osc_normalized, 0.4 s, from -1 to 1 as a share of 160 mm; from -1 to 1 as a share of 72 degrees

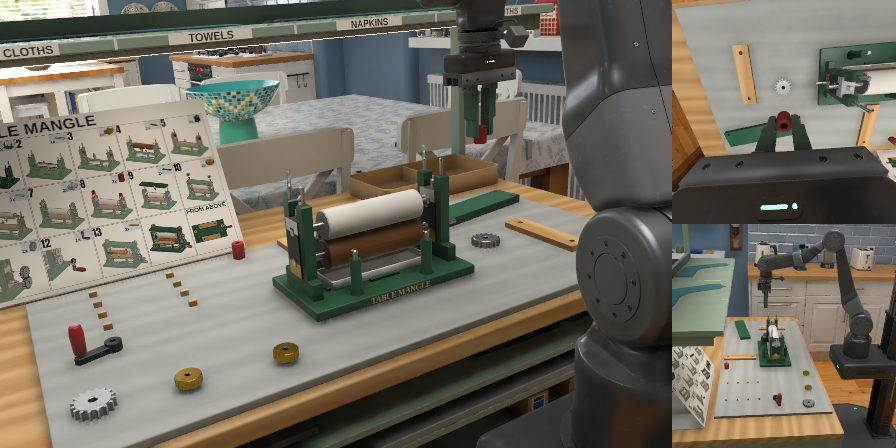R 537 -207 989, 0 -1 -100, 0 100 -1, 20. Base. Camera -240 480 1184, 84 -44 -32, -49 -87 -7

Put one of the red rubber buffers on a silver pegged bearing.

[-0.107, 0.372, 0.144, 0.000, 0.000, 0.000, 0.74, 0.000, 0.000, 0.000]
